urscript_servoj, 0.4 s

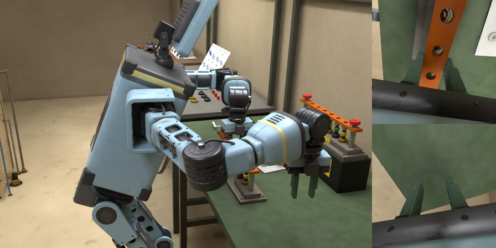R joints 112 79 -79 101 -88 101 -65, 435 -487 181, 0 1 -100, 100 -6 0, 38. L joints 111 6 -88 107 88 -93 16, 361 -48 119, 0 1 -100, 100 9 0, 34. Torso joints 440. Base. Camera -1 -1346 731, 12 93 -36, 99 -13 0
servoj([1.9594, 1.3827, -1.3716, 1.7645, -1.5294, 1.7543, -1.1278]) # right
rq_move(167) # right
servoj([1.9317, 0.1070, -1.5336, 1.8639, 1.5429, -1.6196, 0.2748]) # left
rq_move(177) # left
set_torso([0.440])
set_base([0.000, 0.000, 0.0000])

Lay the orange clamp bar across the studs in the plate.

servoj([1.9269, 0.1070, -1.5361, 1.8617, 1.5374, -1.6158, 0.2693]) # left
rq_move(255) # left
